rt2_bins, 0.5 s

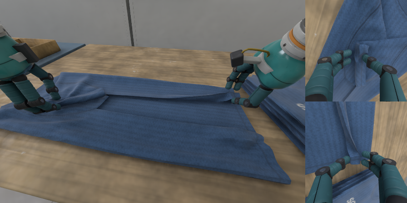R 478 -104 40, 38 8 -92, 90 20 39, 27, tips 0 -23 146, 12 22 147, -12 20 146. L 260 346 39, 4 0 -100, 75 66 3, 25, tips 0 23 145, 12 -18 146, -12 -20 146. Base. Head 22 45. Camera 183 31 226, 66 27 -71, 37 -93 0

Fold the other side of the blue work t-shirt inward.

0 127 128 130 123 147 128 185 128 131 128 128 126 128 128 126 128 127 128 129 128 133 128 185 128 125 128 128 131 128 128 129 128 128 128 128 128 128
